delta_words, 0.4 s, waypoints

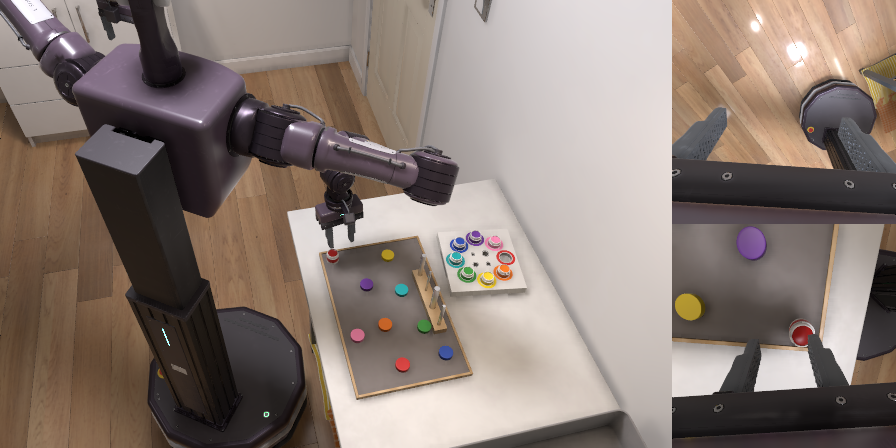R 33 1214 952, 6 99 -14, -93 0 -37, 46. L -555 959 1447, 0 100 0, 92 0 -38, 110. Base. Camera 1302, 1 77 64, 100 -2 0

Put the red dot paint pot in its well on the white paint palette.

R left 21 down 20 near 5 tipaway 0 L right 0 B500500500
